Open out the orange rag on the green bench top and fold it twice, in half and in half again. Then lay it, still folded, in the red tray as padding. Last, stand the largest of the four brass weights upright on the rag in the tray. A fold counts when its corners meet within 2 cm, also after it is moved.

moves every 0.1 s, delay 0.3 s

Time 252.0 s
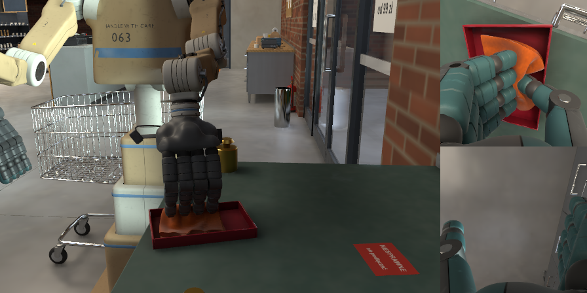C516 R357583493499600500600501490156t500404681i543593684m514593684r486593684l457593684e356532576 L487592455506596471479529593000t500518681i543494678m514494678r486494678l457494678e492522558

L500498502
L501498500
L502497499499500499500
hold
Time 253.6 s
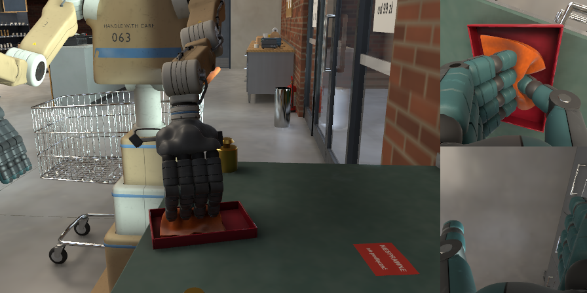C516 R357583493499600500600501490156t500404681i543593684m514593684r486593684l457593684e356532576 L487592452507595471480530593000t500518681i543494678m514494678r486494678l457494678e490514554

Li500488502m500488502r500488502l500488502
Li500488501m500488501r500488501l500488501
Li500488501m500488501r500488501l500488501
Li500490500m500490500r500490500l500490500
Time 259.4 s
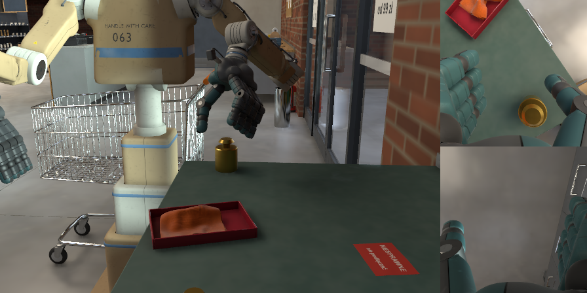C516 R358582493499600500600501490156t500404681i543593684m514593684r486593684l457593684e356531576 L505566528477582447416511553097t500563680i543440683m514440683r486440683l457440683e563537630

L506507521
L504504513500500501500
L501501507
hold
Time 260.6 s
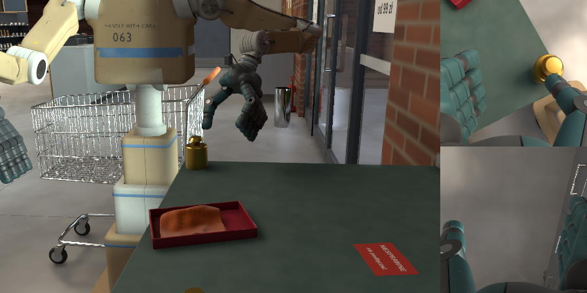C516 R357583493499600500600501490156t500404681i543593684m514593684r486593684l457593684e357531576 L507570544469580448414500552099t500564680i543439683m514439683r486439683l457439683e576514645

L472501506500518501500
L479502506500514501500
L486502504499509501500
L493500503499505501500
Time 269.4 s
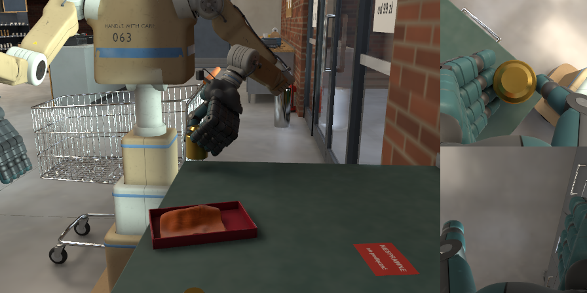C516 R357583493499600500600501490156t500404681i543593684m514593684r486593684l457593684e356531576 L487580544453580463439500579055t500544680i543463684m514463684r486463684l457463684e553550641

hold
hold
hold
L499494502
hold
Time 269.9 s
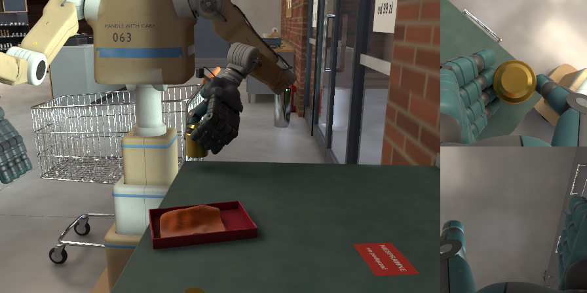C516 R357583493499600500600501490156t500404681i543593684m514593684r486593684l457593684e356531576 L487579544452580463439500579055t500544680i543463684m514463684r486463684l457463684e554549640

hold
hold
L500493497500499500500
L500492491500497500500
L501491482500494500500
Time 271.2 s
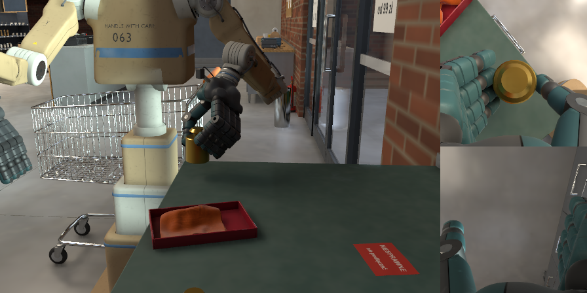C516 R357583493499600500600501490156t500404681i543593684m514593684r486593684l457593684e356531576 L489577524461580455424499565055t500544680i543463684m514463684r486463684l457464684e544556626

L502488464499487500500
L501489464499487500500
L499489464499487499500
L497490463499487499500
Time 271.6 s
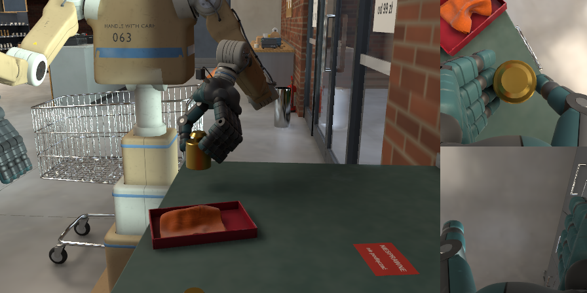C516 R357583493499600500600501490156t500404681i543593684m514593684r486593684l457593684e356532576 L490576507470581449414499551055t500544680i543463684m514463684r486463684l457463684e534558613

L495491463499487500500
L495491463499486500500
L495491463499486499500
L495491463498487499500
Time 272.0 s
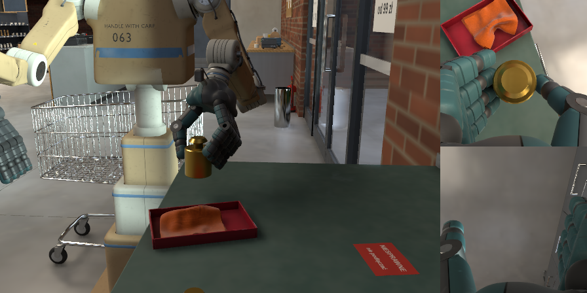C516 R357583493499600500600501490156t500404681i543593684m514593684r486593684l457593684e356532576 L490575488482581445405499531055t500544680i543463684m514463684r486463684l457463684e520557596

L495491463498487499500
L496490464497487499500
L496490465497487500500
L499492467497489500500
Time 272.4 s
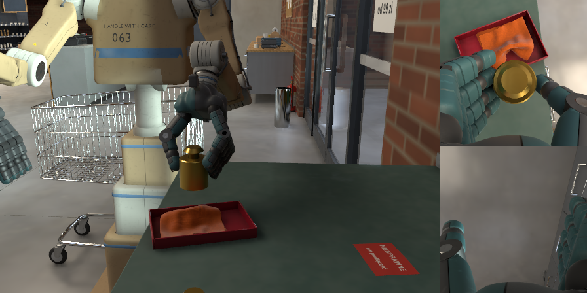C516 R357583493499600500600501490156t500404681i543593684m514593684r486593684l457593684e356532576 L488575473492582443401499514055t500544680i543463684m514463684r486463684l457463684e510554587

L502494469498491499500
L504495473498492499500
L503494477498494500500
L503492484498496500500
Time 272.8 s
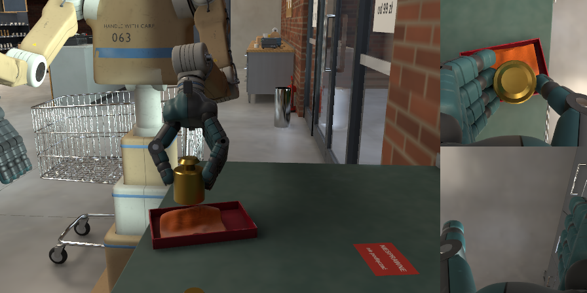C516 R357583493499600500600501490156t500404681i543593684m514593684r486593684l457593684e356532577 L486576457502581441400500495055t500544680i543463684m514463684r486463684l457464684e501546576

L503490490498497499500
hold
L500489501
hold
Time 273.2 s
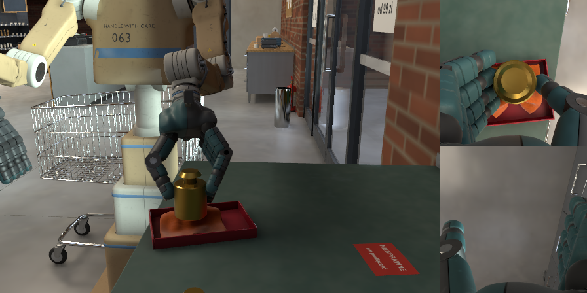C516 R357583493499600500600501490156t500404681i543593684m514593684r486593684l457593684e356532577 L488579445508581442401500485055t500544680i543463684m514463684r486463684l457464684e496536566

hold
L500493503
L500496505498499500500
L500501507
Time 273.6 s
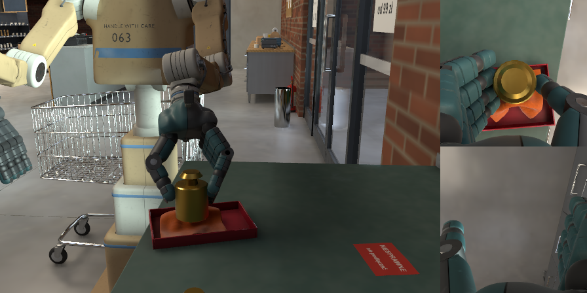C516 R357583493499600500600501490156t500404681i543593684m514593684r486593684l457593684e356532577 L488578444509581441401500485055t500544680i543463684m514463684r486463684l457464684e496535566

L499504509498500500500
L498504510
L497504511
L497502510499500500500
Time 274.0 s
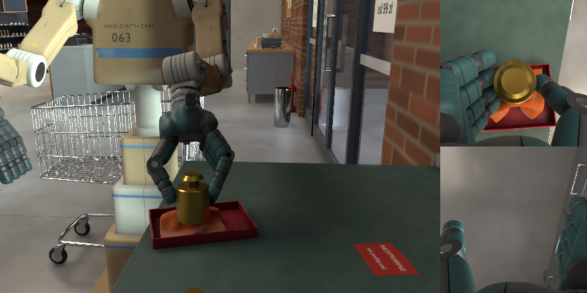C516 R357583493499600500600501490156t500404681i543593684m514593684r486593684l457593684e356532577 L489580445510580441401500484055t500544680i543463684m514463684r486463684l457464684e496537568

L497501509
L497500507
L498500506
L499499505
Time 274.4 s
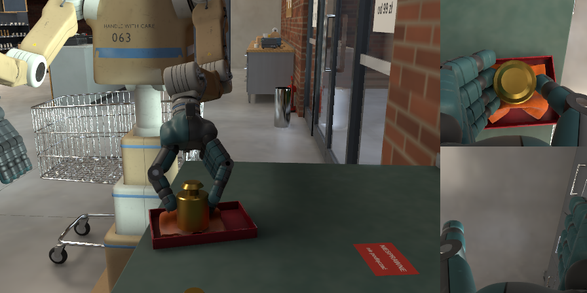C516 R357583493499600500600501490156t500404681i543593684m514593684r486593684l457593684e356532577 L488585448510579440401500484055t500544680i543463684m514463684r486463684l457464684e496541571

L499500505
hold
hold
Lt500521500i500486501m500486501r500486501l500486501
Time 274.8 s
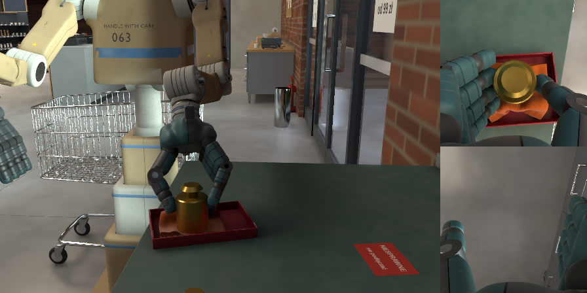C516 R357583493499600500600501490156t500404681i543593684m514593684r486593684l457593684e356532577 L488587449510579439401500484055t500544680i543463684m514463684r486463684l457464684e496543572

Lt500528499i500484501m500484501r500484501l500484501
Lt500529499i500483501m500483501r500483501l500483501
L501507504t500519498i500487499m500487499r500487499l500487499
L501507501t500502500i500495499m500495499r500495499l500496499
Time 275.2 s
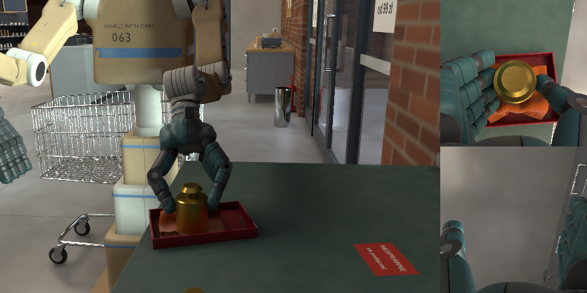C516 R357583493499600500600501490156t500404681i543593684m514593684r486593684l457593684e356532576 L488586449510579439401500484071t500552680i543456684m514456684r486456684l457456684e496542572

Lt500493501i500500499m500500499r500500499l500500499
Lt500491501
Li500502500m500502500r500502500l500502500
hold
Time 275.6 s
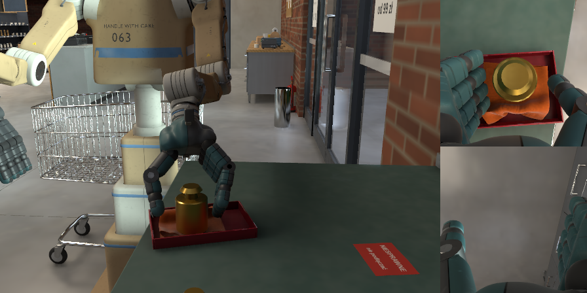C516 R357583493499600500600501490156t500404681i543593684m514593684r486593684l457593684e356532576 L488588449510579439401500484097t500568680i543445684m514445684r486445684l457445684e496542572

hold
hold
hold
hold
hold
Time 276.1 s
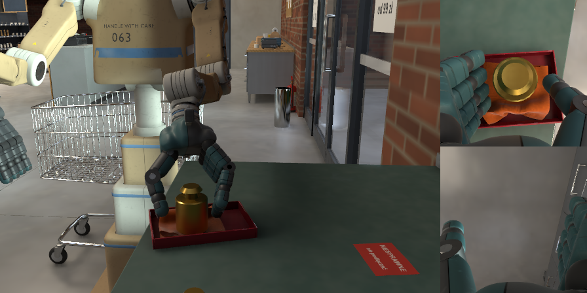C516 R357583493499600500600501490156t500404681i543593684m514593684r486593684l457593684e356532576 L488588449510579440401500484088t500560680i543447684m514447684r486447684l457447684e496542572

hold
L501497503
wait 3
L500494502t500501500i500495500m500495500r500495500l500495500
L500489503t500506500i500489500m500489500r500489500l500487500
L499481503t500512500i500484500m500484500r500484500l500483500
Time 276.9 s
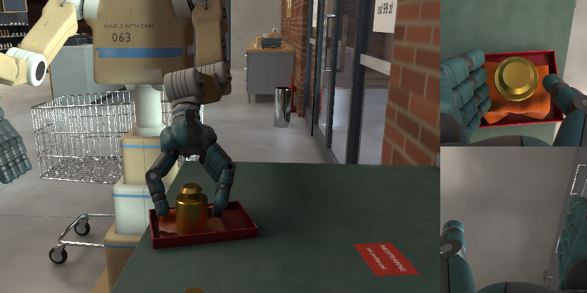C516 R357583493499600500600501490156t500404681i543593684m514593684r486593684l457593684e356532576 L488588449510579440401500484087t500560680i543447684m514447684r486447684l457447684e496543572

L499476504t500517500i500482500m500482500r500482500l500482500
L499471504t500516500i500486500m500486500r500486500l500486500
L499470506
L499466508
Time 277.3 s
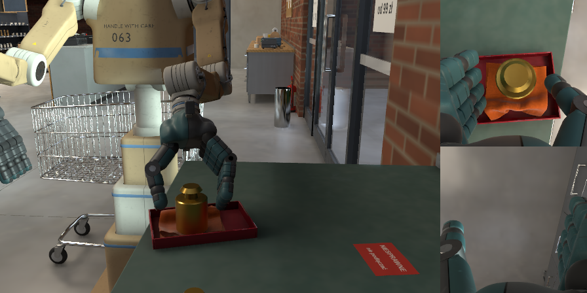C516 R357583493499600500600501490156t500404681i543593684m514593684r486593684l457593684e356532576 L488583450510579439401500484105t500566681i543435684m514435684r486435684l457435684e497543572

L499464511
L498461514
L497460517
L497461517
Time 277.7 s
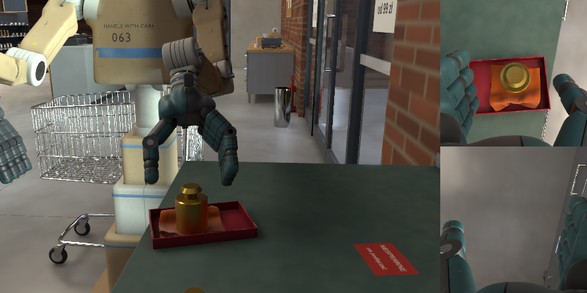C516 R357583493499600500600501490156t500404681i543593684m514593684r486593684l457593684e356532576 L487568453510579439401500484128t500579681i543425684m514425684r486425684l457425684e498542572

L498464515
L498472512
L499482508
L500490504
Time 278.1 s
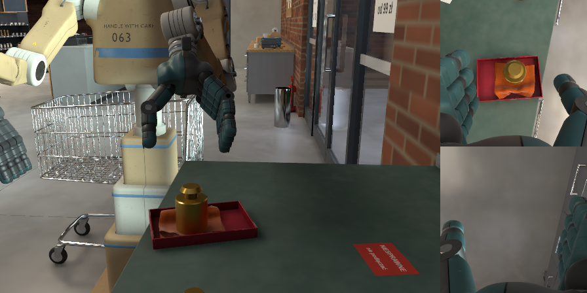C516 R357583493499600500600501490156t500404681i543593684m514593684r486593684l457593684e356532576 L486552460510579439401500484129t500579681i543424684m514424684r486424684l457424684e500540571

hold
hold
hold
hold
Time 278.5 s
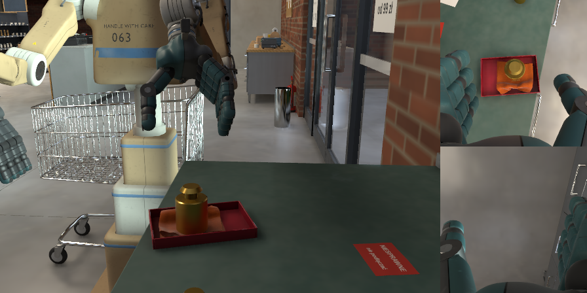C516 R357583493499600500600501490156t500404681i543593684m514593684r486593684l457593684e356532576 L486547461510579439401500484129t500579681i543424684m514424684r486424684l457424684e500539570

hold
hold
hold
hold
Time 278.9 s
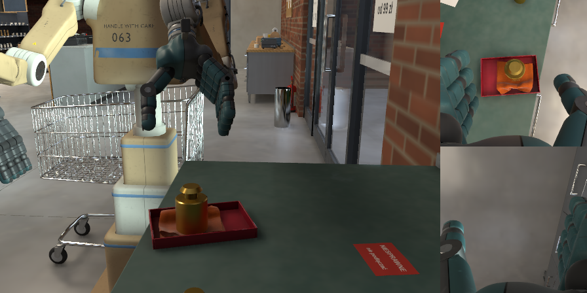C516 R357583493499600500600501490156t500404681i543593684m514593684r486593684l457593684e356532576 L486547461510579439401500484129t500579681i543424684m514424684r486424684l457424684e500539570

hold
hold
hold
hold
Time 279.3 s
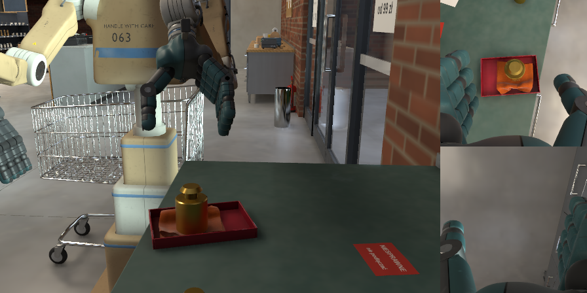C516 R357583493499600500600501490156t500404681i543593684m514593684r486593684l457593684e356532576 L486547461510579439401500484129t500579681i543424684m514424684r486424684l457424684e500539570

done
